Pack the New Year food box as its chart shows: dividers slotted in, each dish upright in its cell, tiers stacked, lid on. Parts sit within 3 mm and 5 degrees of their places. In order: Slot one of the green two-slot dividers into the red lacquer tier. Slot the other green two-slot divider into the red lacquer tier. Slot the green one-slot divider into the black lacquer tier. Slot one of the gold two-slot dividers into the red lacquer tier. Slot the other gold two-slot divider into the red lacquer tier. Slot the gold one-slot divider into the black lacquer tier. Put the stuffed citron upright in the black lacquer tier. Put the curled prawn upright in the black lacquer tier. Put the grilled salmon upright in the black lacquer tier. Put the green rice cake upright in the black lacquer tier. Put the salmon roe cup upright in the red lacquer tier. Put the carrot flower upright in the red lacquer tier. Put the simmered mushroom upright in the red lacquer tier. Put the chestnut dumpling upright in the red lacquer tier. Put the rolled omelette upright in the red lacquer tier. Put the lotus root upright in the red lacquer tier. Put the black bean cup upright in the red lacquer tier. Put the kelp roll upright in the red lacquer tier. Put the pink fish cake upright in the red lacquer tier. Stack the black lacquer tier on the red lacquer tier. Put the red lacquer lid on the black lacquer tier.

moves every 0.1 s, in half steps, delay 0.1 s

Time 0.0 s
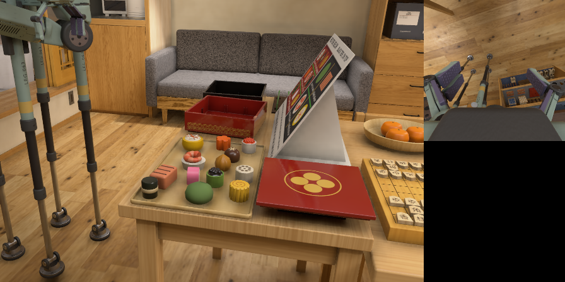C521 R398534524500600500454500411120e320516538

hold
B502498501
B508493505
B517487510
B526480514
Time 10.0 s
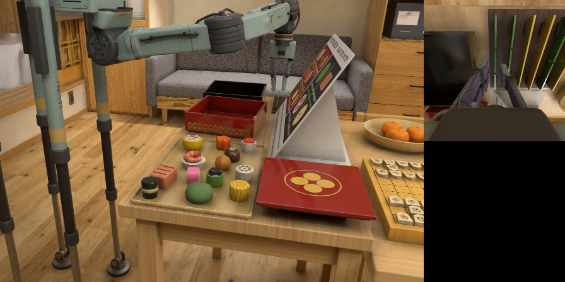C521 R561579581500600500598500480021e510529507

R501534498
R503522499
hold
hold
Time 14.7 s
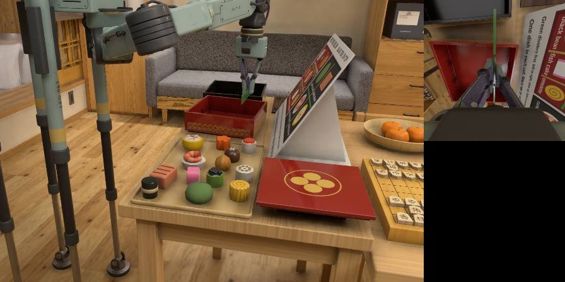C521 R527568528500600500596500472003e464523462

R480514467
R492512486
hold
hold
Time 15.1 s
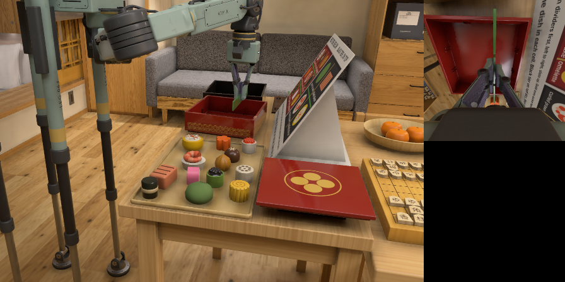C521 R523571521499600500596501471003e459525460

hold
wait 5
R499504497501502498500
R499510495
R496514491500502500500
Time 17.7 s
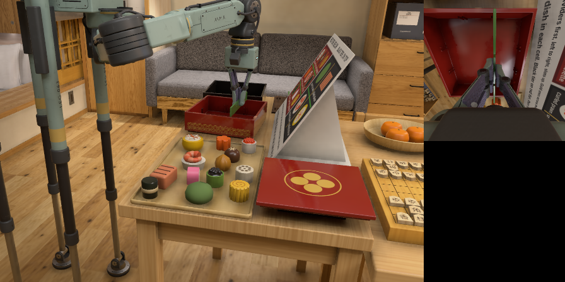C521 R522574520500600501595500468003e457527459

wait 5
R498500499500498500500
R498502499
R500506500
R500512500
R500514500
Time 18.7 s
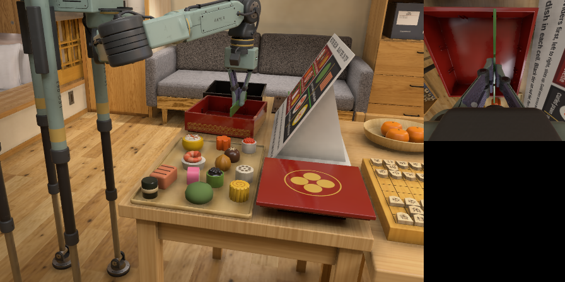C521 R522575519500600501595500469003e457528458

R500514500
R500516500e498500499
R500516500
hold
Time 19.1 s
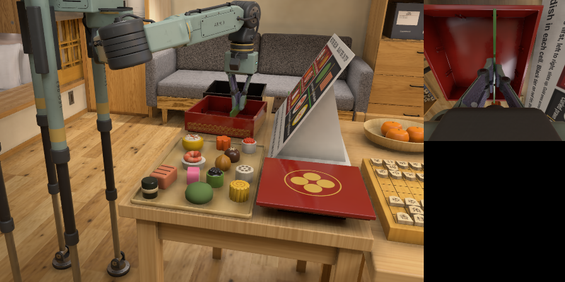C521 R522578519500600501595500469003e456529458

R500504500
hold
R500500500
hold
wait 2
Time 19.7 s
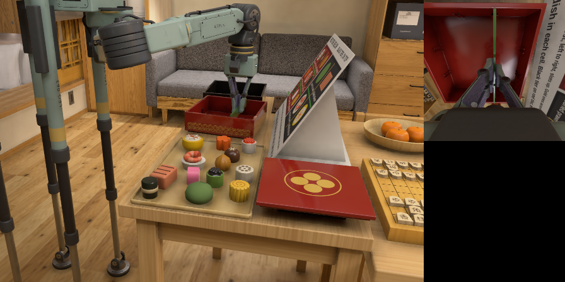C521 R522579519500600501595500469003e456529458

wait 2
R500510500
R500518500498500499500
R500522500
R499522502
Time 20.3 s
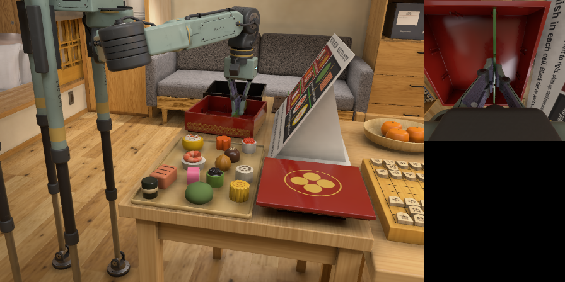C521 R522582519501600500595499469003e456531458

R499524502
R502522501
R500514500
R500504500
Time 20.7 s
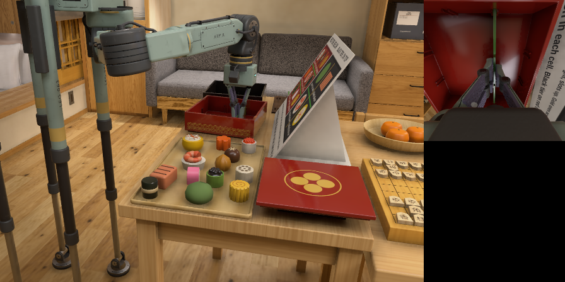C521 R522586520500600500595500469003e457533458

hold
hold
hold
hold
R501502498
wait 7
R500502500500500500514
hold
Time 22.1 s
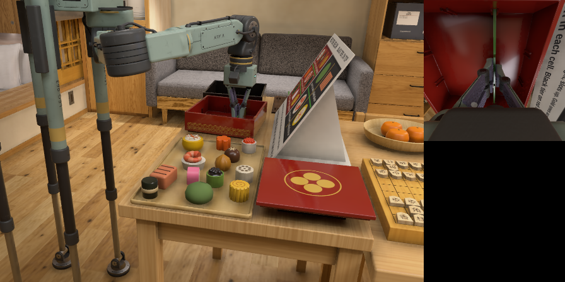C521 R522586520500600500595500469004e457533458

hold
hold
hold
hold
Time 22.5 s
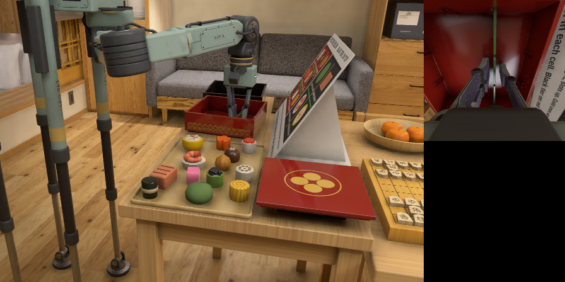C521 R522586520500600500595500469020e457533458

R500478500
R500454500
R500432500e500460504
R506424506
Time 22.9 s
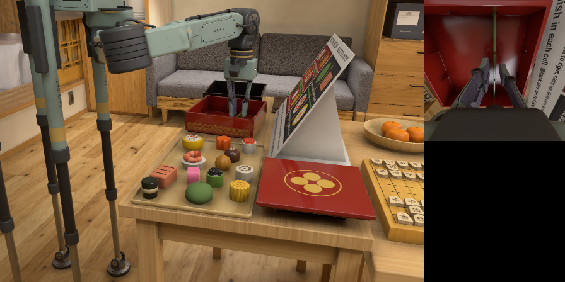C521 R522575520501600500595499469020e457529458

R523444528
R542474551500498500500
R554494565500496500500e577482539
R557500572500496500500
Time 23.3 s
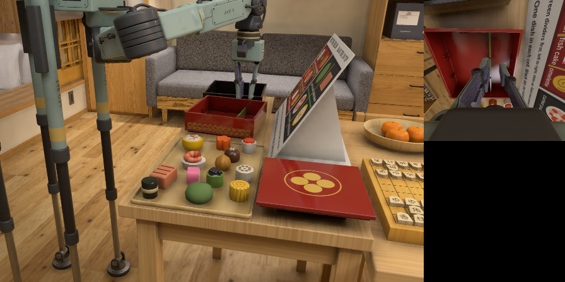C521 R530570529500600500596500471020e468523464

R561502574500496500500
R562504572
R562504572501496498500e572494559
R559504573501496498500
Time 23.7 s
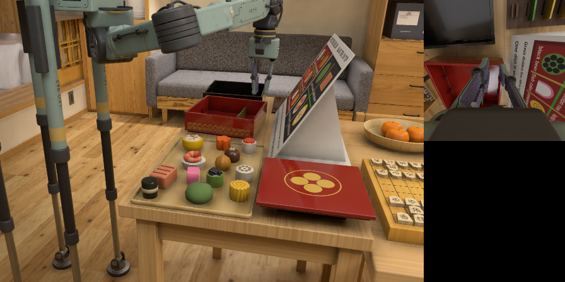C521 R543570544500600500596500473020e486522476

R560502571501496498500
R561502569501496498500e560496566
R563502570501496498500
R563500570499496497500
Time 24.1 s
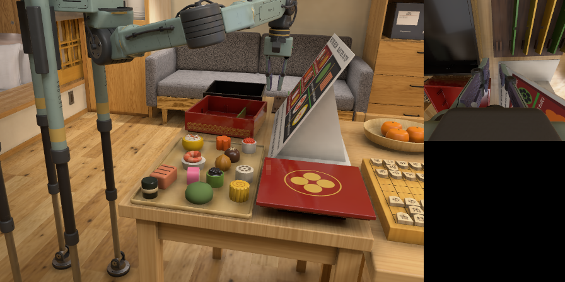C521 R556571560499600500597501476020e499521491

R564502573e551500579
R557506572501496498500
R547522558
R534542541
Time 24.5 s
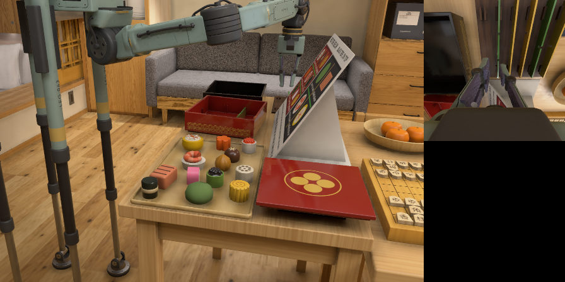C521 R569574576499600500598501479020e509523507

R516548519
R506546506e503516502
R500536500
R498528499
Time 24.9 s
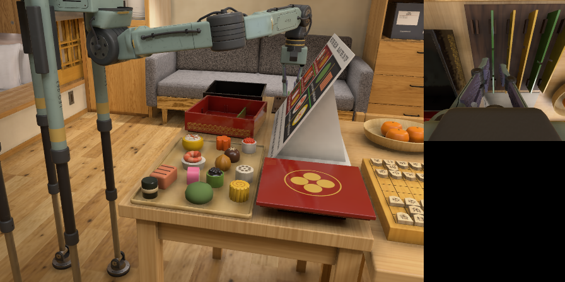C521 R571582577500600500598500478020e511527510

R499524497500498500500
R499524497
R501516498
hold
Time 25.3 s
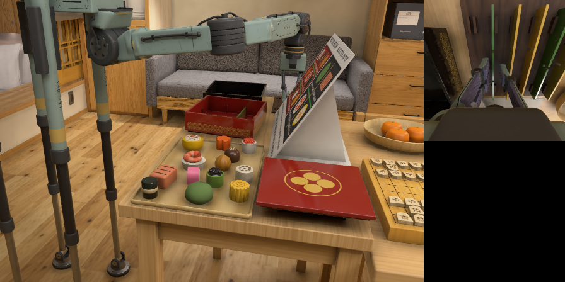C521 R571587577500600500598500479020e511529509

hold
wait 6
R497500501
R495500501500500500480
hold
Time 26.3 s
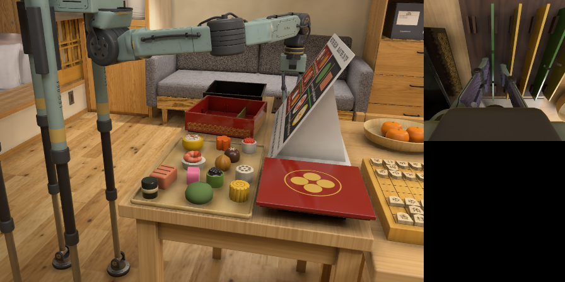C521 R570587577500600500598500479020e511529509

hold
hold
hold
hold
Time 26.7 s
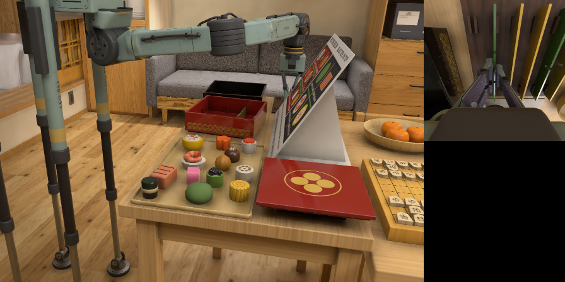C521 R570586577500600500598500479004e511530509

hold
hold
hold
hold
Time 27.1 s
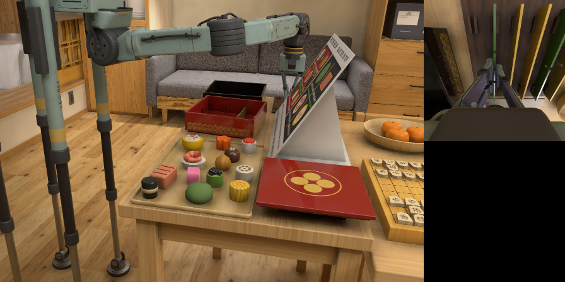C521 R570587577500600500598500479003e511530509

R500478500
R497452501
R497428501e496460507
R496418495
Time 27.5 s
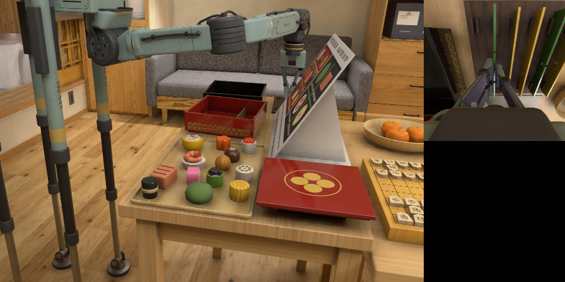C521 R569580577500600500598500479003e510525509

R476436478500502500500
R451466461500504500500
R437490446499504502500e460488430
R428498438499504502500
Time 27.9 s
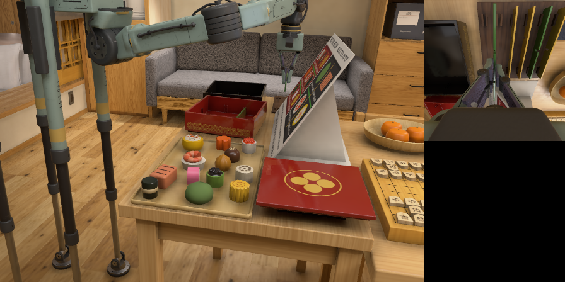C521 R563568572501600500597499478003e504520500

R425500434
R425500434501504503500e443500424
R429502436501504503500
R428504434499504502500
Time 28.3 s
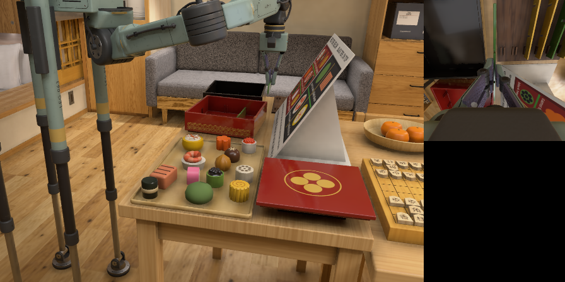C521 R547568558501600500597499475003e492520483

R425504434499504502500e432502434
R422502435501504503500
R424500436501504503500
R424502436e420508447
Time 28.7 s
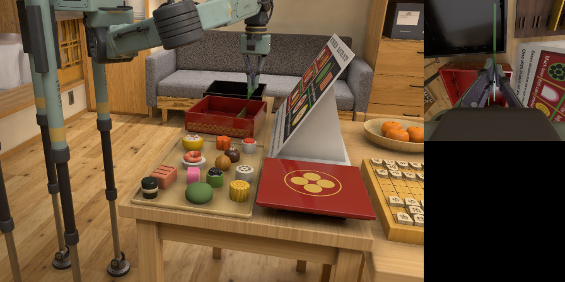C521 R531568544501600500596499472003e476521469

R426502437498504503500
R424502436499504502500
R428504438501504503500
R432508443501504503500e410516467
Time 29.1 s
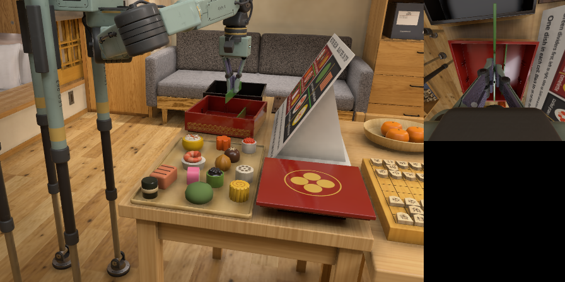C521 R515569530501600500595499470003e457524459

R456518464
R481524484
R496520495
hold
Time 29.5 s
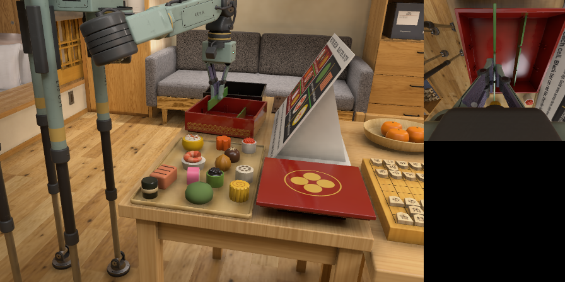C521 R507572524500600500595500468003e449527456

hold
hold
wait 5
R499500497
R500500496500498500500
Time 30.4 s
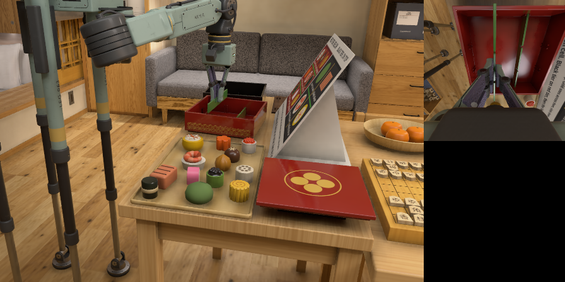C521 R507573523500600500595500468003e448527456

hold
R500502500
R500508500
R500514500
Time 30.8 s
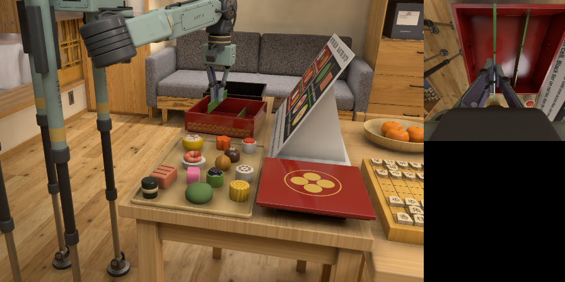C521 R507573523500600500595500469003e448528456

R500516500
R500516500
R500516500
R500516500
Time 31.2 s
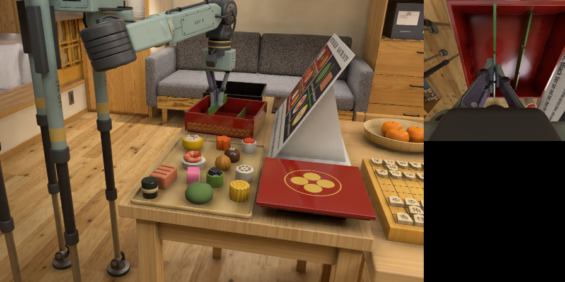C521 R507577523500600500595500469003e448530456

hold
hold
R500500500
hold
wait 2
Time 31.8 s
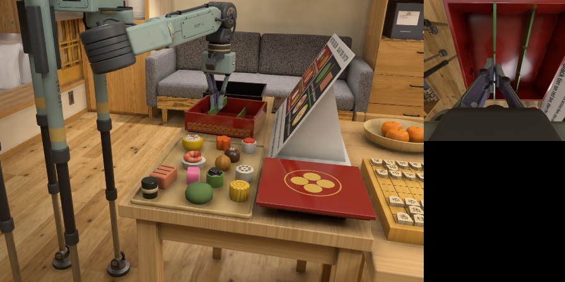C521 R507578523500600500595500469003e448531456

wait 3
R498508499
R498518499
R499524502
R499524502
R500522500e497504498
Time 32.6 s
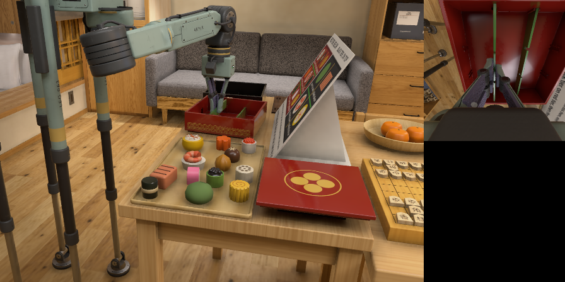C521 R507582523500600500595500469003e448533455

R500520500
R502512501
hold
R500500500
